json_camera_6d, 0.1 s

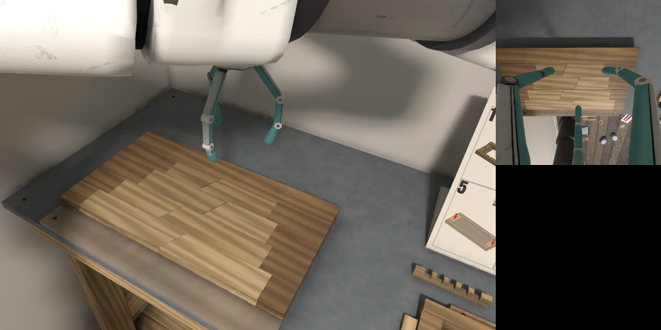R -26 -49 668, -3 76 65, 50 57 -65, 110, tips 0 -61 200, 53 31 200, -53 31 200. Base. Camera 563, 3 -76 -65
{"arm": {"position": [-0.026, -0.049, 0.668], "rotation": [0.864, -0.302, 0.403, 0.503, 0.571, -0.649], "gripper": 0.110, "thumb": [0.000, -0.061, 0.200], "index": [0.053, 0.031, 0.200], "middle": [-0.053, 0.031, 0.200]}, "base": [0.000, 0.000, 0.000]}

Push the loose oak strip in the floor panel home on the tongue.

{"arm": {"position": [-0.023, -0.074, 0.683], "rotation": [0.864, -0.307, 0.399, 0.503, 0.575, -0.646], "gripper": 0.110, "thumb": [0.000, -0.061, 0.200], "index": [0.053, 0.031, 0.200], "middle": [-0.053, 0.030, 0.200]}, "base": [0.000, 0.000, 0.000]}
